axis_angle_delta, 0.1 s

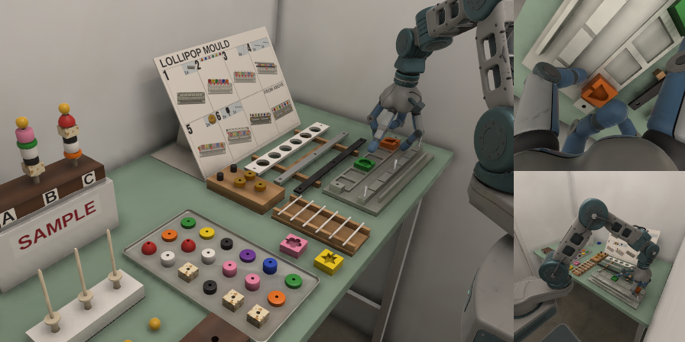R 517 -335 885, 1 5 -100, 100 2 1, 55, tips 0 -37 158, 129 0 133, 0 37 158, 23 0 99. Base. Camera 125 749 1434, 52 -67 -52, -77 -63 4

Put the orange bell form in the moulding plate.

position: 0.3 0.0 0.1; gripper: 5.4; thumb: 0.0 0.0 0.0; index: 0.0 0.0 0.0; middle: 0.0 0.0 0.1; ring: 0.0 0.0 0.0
